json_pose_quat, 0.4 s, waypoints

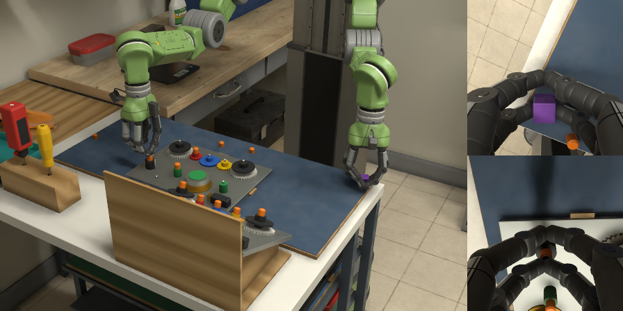R 618 -96 72, 0 0 -100, -99 -12 0, 0, tips 18 -3 146, 18 7 146, -18 4 146, -18 -6 147. L 359 378 35, 12 7 -99, 51 -86 0, 0, tips 18 5 146, 18 -6 146, -18 -17 146, -18 16 146. Base. Camera 1470 883 793, -67 -54 -50, -63 78 -1
{"right": {"position": [0.618, -0.096, 0.072], "rotation": [0.003, -0.748, 0.664, 0.000], "gripper": 0.000, "thumb": [0.018, -0.003, 0.146], "index": [0.018, 0.007, 0.146], "middle": [-0.018, 0.004, 0.146], "ring": [-0.018, -0.006, 0.147]}, "left": {"position": [0.359, 0.378, 0.035], "rotation": [0.019, -0.962, -0.263, -0.069], "gripper": 0.000, "thumb": [0.018, 0.005, 0.146], "index": [0.018, -0.006, 0.146], "middle": [-0.018, -0.017, 0.146], "ring": [-0.018, 0.016, 0.146]}, "base": [0.000, 0.000, 0.000]}

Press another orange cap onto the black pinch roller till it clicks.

{"right": {"position": [0.617, -0.097, 0.064], "rotation": [0.000, -0.748, 0.664, 0.000], "thumb": [0.018, 0.003, 0.143], "index": [0.018, -0.002, 0.142], "middle": [-0.018, -0.006, 0.142], "ring": [-0.018, 0.005, 0.142]}, "left": {"thumb": [0.018, -0.005, 0.141], "index": [0.018, 0.009, 0.139], "middle": [-0.018, -0.004, 0.141], "ring": [-0.018, 0.003, 0.141]}}
